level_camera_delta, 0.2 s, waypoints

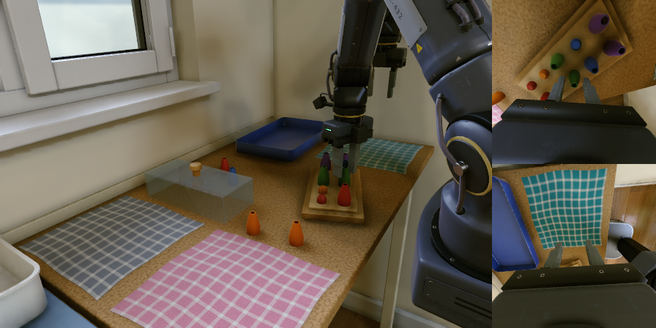R 374 206 1017, 0 100 0, 82 0 -57, 45. L 217 330 762, 0 100 0, 87 0 50, 36. Base. Camera 397, -2 37 93, 100 4 0

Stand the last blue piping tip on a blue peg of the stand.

R500500500 L490469502500501500500
